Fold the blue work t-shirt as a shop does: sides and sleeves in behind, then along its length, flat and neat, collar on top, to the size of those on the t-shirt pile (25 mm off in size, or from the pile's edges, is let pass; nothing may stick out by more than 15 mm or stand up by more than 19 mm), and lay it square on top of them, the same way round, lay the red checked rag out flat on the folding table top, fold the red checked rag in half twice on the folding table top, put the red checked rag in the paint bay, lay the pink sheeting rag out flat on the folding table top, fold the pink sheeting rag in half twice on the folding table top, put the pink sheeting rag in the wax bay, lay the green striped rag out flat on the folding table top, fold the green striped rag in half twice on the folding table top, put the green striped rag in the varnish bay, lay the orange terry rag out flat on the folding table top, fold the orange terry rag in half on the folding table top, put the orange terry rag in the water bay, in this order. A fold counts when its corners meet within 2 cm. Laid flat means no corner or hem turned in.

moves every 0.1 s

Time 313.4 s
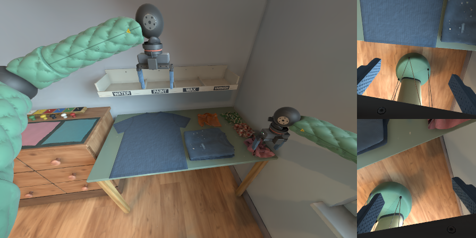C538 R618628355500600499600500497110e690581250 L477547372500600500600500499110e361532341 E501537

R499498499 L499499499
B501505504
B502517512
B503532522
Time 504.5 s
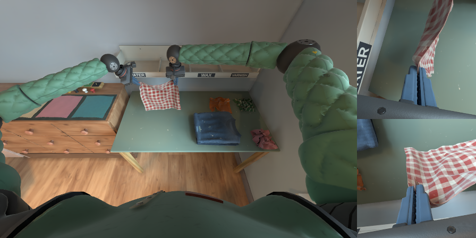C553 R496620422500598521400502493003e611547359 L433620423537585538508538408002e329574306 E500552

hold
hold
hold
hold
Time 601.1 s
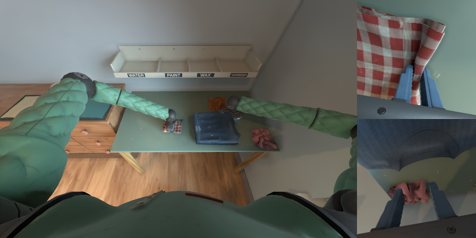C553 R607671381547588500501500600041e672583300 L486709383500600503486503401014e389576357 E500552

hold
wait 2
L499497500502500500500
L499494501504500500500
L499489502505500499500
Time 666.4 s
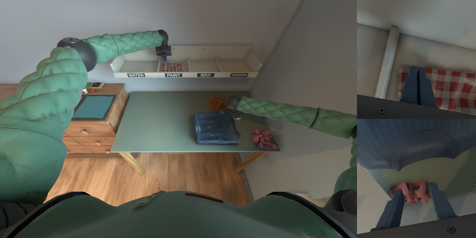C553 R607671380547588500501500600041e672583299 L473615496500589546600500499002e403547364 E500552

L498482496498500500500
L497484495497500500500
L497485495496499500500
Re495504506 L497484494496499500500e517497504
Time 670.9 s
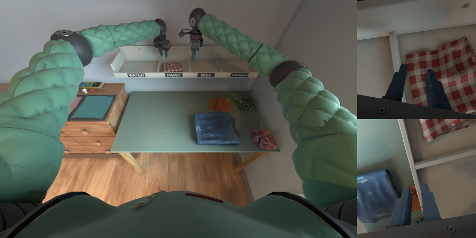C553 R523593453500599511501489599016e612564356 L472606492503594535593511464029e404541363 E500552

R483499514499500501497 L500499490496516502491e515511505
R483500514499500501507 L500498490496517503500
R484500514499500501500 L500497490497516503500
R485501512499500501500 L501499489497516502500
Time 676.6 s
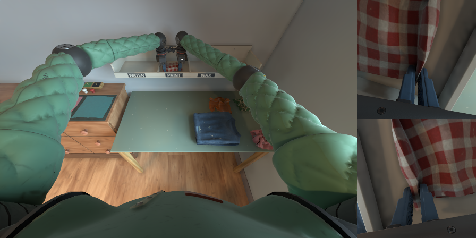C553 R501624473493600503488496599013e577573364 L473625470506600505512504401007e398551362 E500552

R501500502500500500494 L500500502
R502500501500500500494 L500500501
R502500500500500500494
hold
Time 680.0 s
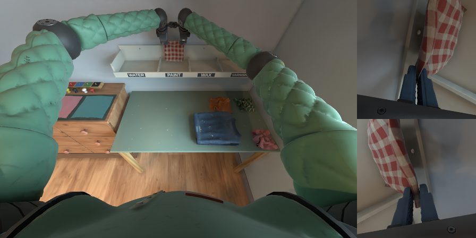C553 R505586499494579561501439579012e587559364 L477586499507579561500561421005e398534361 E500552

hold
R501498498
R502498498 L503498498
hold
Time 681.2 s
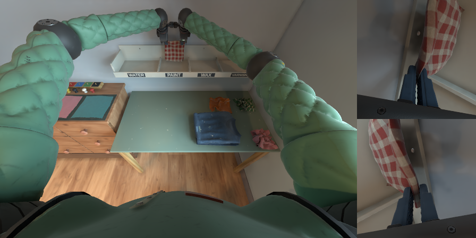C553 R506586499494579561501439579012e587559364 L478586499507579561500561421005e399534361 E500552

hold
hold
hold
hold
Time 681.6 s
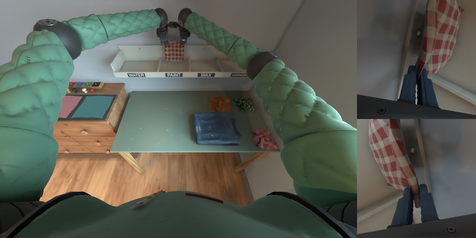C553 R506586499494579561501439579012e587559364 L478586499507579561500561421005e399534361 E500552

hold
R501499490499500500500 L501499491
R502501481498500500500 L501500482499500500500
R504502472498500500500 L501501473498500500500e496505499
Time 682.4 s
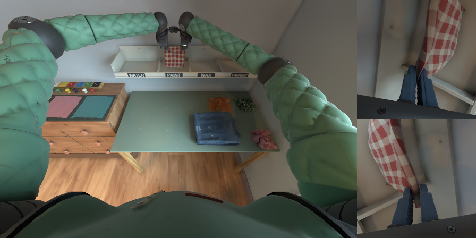C553 R507588479494583556501444583012e600563361 L478588480507582557500557418005e387531357 E500552

R500502468495500500500 L500502469495500500500e495504498
R500499468495500500500 L500500468495501500500e495502498
R500499467495500501500e505504498 L500500467495500500500
R501498468496500500500e505503498 L501499467496500500500
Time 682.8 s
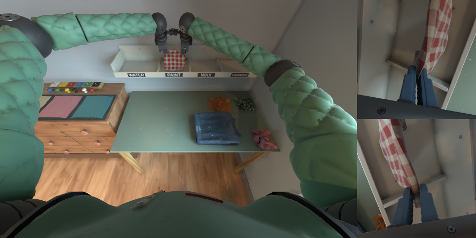C553 R507589466494586551501449586012e607564358 L478589466507586551500551414005e380529353 E500552

R501497469496500500500e504503498 L501498469496500500500
R501499470495500500500e503504498 L500498470496500500500
R501499470496500500500 L500499471496500500500
R500499472496500500500 L500499472496500501500
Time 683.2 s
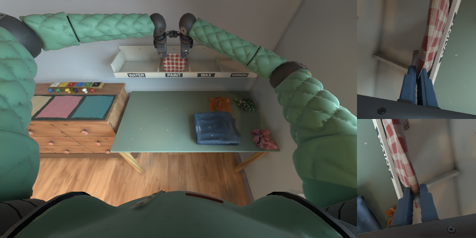C553 R507589453494589546501454589012e613564356 L478589454507588546500546411005e374528351 E500552

R500499473496500500500 L501499472496500500500
R500498473497500500500 L501497472497500500500
R501497474497500500500 L501497473497500500500
R501497475497500500500 L501496474497500500500
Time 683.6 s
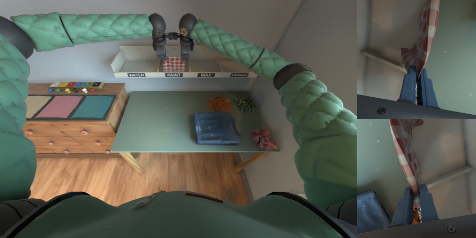C553 R507588442494591542501458591012e616566354 L478588442507590542500542409005e370527348 E500552

R501496475497500500500 L501496475497500500500e500500500
R501496477497500500500 L500496477497500500500
R500496480497500500500 L500495479497500500500
R500497483497500500500 L500496483
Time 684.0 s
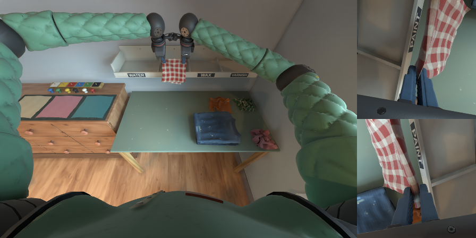C553 R507587433494592538501462593012e619566353 L478587433507592539500539408005e366526346 E500552

R501497489 L500497488498501500500
R501497494 L500498493
R501498497
hold
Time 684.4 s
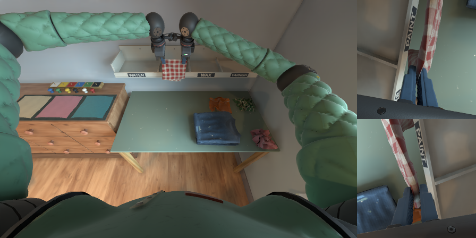C553 R507587431494593537501463593012e620566353 L478587431507592537500538407005e366526345 E500552

hold
hold
hold
hold
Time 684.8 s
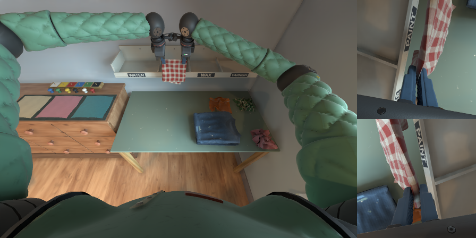C553 R507587431494593537501463593012e620566353 L478587431507592537500538407005e365526345 E500552

hold
hold
hold
hold
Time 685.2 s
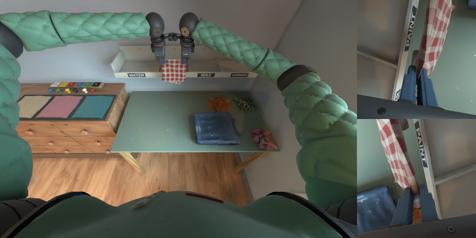C553 R507587431494593537501463593012e620566353 L478587431507592537500538407005e365526345 E500552

hold
hold
hold
hold
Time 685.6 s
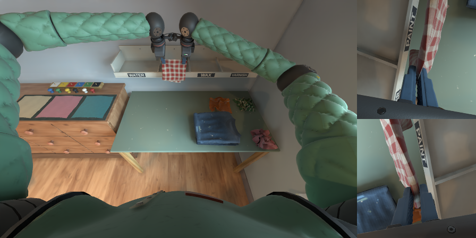C553 R507587431494593537501463593012e620566353 L478587431507592537500538407005e365526345 E500552

R501499498 L501499497
R500504492 L501504492
R500511484499500500500e501508498 L500511485499500501500
R500518477e504511496 L500518477
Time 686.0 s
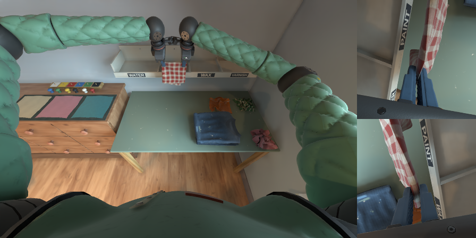C553 R507591427494593536501464593012e621567352 L478591427506593537499537407005e365527344 E500552

R499523471498500500500e506515494 L500523471498500500500
R498526467 L499527469
R498525467498500500500 L499528469498500500500e496513499
R499526469497500500500 L499527468497500500500
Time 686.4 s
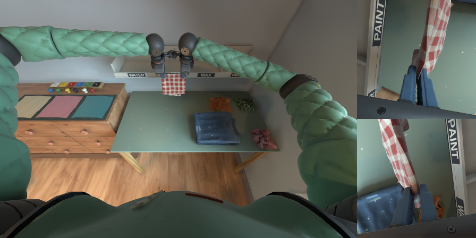C553 R506602414494594534501466594012e625573349 L477603414506594535500535406005e361531343 E500552

R500527469 L500525468
R500528468498500500500 L500527467498500500500
R500527467498500500500 L500527467498500500500
R499527466498500500500 L501527466497500500500
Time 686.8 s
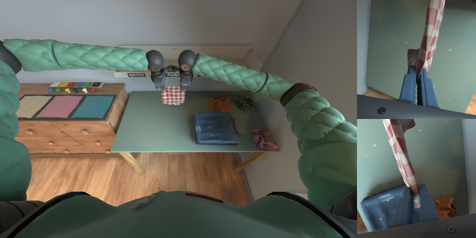C553 R506615400494595531501469595012e628581345 L477615400507595532500532405005e357537341 E500552

R498526467498500500500 L501527467e501516501
R499528466498500500500e504518491 L501528466498500500500e500515500
R500527466498500500500e505517490 L500529464498500500500e499517500
R500528464498500500500e504517490 L500528464498500500500e499518500
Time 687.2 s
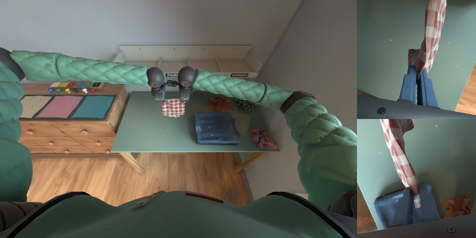C553 R505627386494596529501471596012e631589341 L477628386506595529500529404005e355543340 E500552

R500529463498500500500e501511494 L500528465498500500500e499519500
R501528464498500500500e504519489 L500527465498500500500e499519499
R501526466498500500500e503523487 L499527464498500500500e499520499
R500528465498500500500 L499528464e498520498
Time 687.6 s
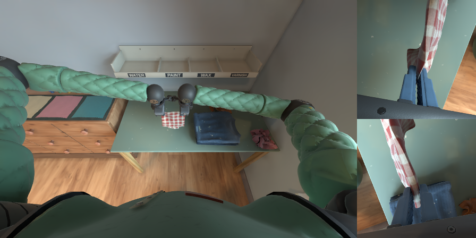C553 R505640371494596526501474596012e633596336 L476641371507596527500527404005e354551339 E500552

R499528465498500500500 L499526466498500500500
R499526466 L499526467
R500525466498500500500 L499526468498500500500
R501525468 L499524469
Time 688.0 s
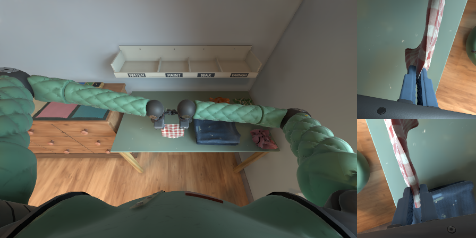C553 R505652357494597524501476597012e634605331 L476653357507597524500524403005e353560337 E500552

R501524469499500500500 L499523470499500500500e503517499
R500523469499500500500 L500523468
R500523468 L500522467499500501500
R500521469499500500500 L500521467498500501500
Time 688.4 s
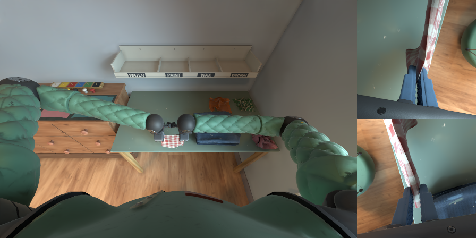C553 R504663343494597523501477597012e634612326 L475663343506597523500523403005e353568336 E500552

R500520470 L500521469
R500520473499500500500e500511491 L499521472499500500500
R499520476 L499520475
R500519482499500500500 L499518482499500500500
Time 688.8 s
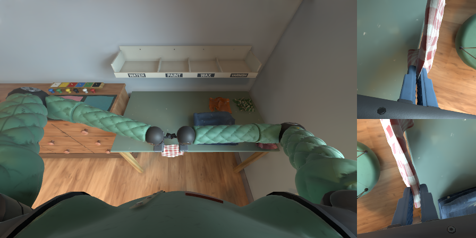C552 R504672333494598521501479598012e634618322 L475673332506597522500522402005e354577335 E500552

R500518487498500500500 L499517488e502508500
R500514493498500500500 L500515493498501500500e503505501
R500512498497500500500 L501512498497500500500e502504501
R500509501 L501508500497500500500
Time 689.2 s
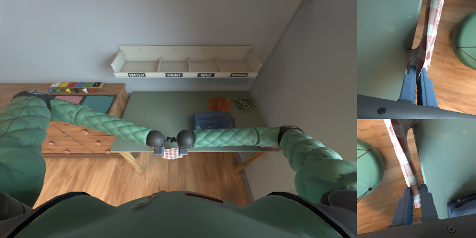C552 R504679331494598518501482598012e634621319 L475679331506598519500519402005e355581334 E500552

R500506502498500500500 L501505501498500500500
hold
hold
hold
hold
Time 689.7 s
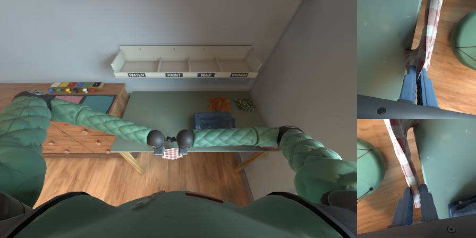C552 R504680331494598516501484599012e633622319 L475680331506598517500517402005e355581334 E500552

L500499499
R500500500 L500500500
hold
hold
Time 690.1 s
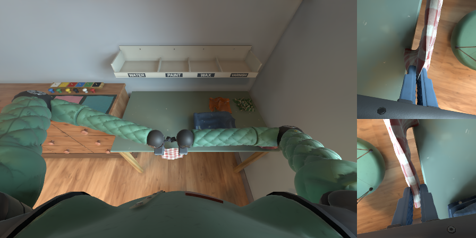C552 R504680331494598516501484599012e633622319 L475680331506598517500517402005e355581334 E500552

hold
R501499505 L500499505499500500500
R501499511498500500500 L500500512498500500500
R501499518496500500500 L501499519496500500500
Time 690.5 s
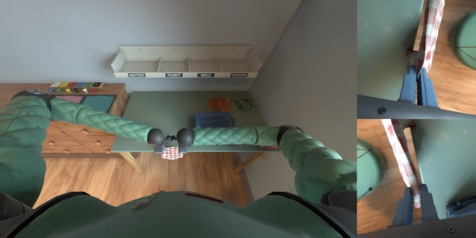C552 R504680334494599515501485599012e633621320 L475681334506599516500516401005e355580335 E500552

R500500522496500501500 L501498523495500500500
R500500524495500501500 L500499525495500500500
R501499523495500500500 L500501522496500500500e506489508
R501499522496500500500 L501500522496500500500e507489509
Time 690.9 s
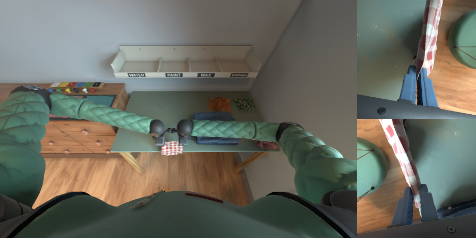C553 R504681344494599508501492600012e633618323 L475681344507599509500509400005e356576337 E500552

R501500522496500500500 L501500522495500500500
R501501520495500500500 L500502520494500500500
R501502518494500500500 L500503518494500500500
R501505518493500500500e492495509 L500506517494500500500
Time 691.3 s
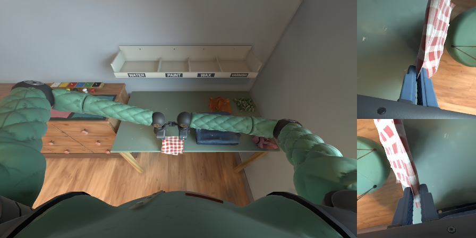C553 R504682354494600500501500600012e631617325 L475683354506600500500500400005e358573339 E500552

R500507517493500500500 L500509517493500500500
R500510516493500500500 L500510516493500500500
R500512515493500500500 L501511515493500500500
R500512514493500500500 L501511514493500500500
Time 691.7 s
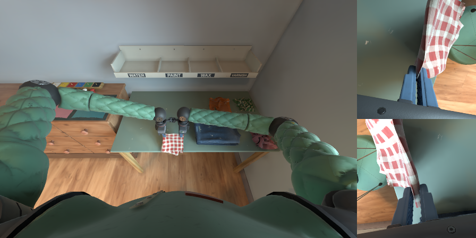C553 R504687361494599488501512599012e627616328 L475688361507599489500489401005e362575341 E500552

R500512512493500500500 L500511513493500500500
R500511511493500500500 L500511512493500500500
R500511510494500500500 L500511511493500500500
R501511510494500500500 L500511510493500500500
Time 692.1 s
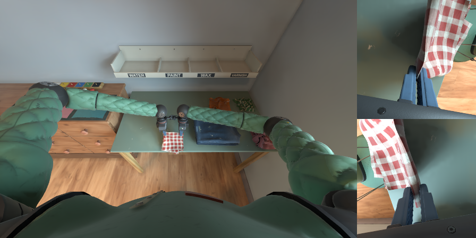C553 R504692367494597478501522597012e623618329 L475693367507597478500478402005e366578343 E500552

R501511509493500500500 L501512509493500500500e517510508
R501511508493500500500 L501512509493500501500e518511508
R501511508493500500500 L500511509493500501500e516513506
R501510507493500500500 L500510507493500500500e515513505
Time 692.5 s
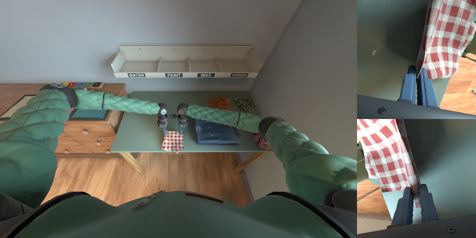C553 R504698371494594467501533594012e618620331 L475699371506594468500468405005e372582345 E500552

R500509506494500500500 L500508506494500500500
R499508506495500500500 L500507505494500500500
R500507506495500500500 L501507504495500500500
R500506505495500500500 L501506504495500500500
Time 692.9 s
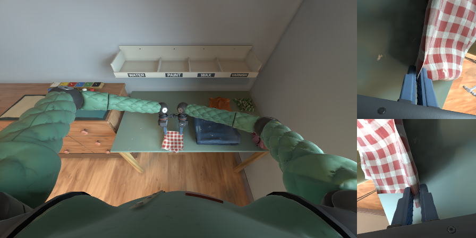C553 R504702374494591459501541591013e613622332 L475703374506591459500459409005e376586346 E500552

R500506504495500500500 L500505504495500500500
R501504502496500500500 L500504503496500500500
R501502501 L500503501
R500500500499500500500 L501501499499500500500
